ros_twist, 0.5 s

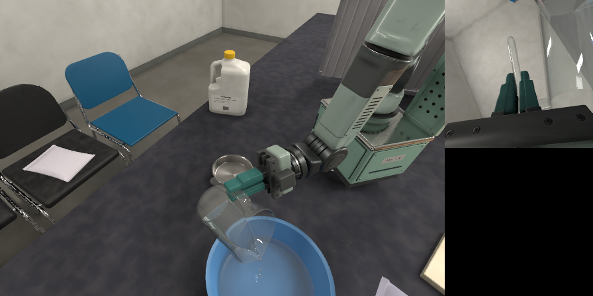R 510 206 287, 98 19 -9, -15 30 -94, 9. Camera 593 459 651, -17 -71 -69, -97 23 0

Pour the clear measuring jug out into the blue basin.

twist: {linear: {x: -0.011, y: 0.018, z: -0.002}, angular: {x: -0.14, y: -0.08, z: 0.02}}
gripper: {position: 0.000}
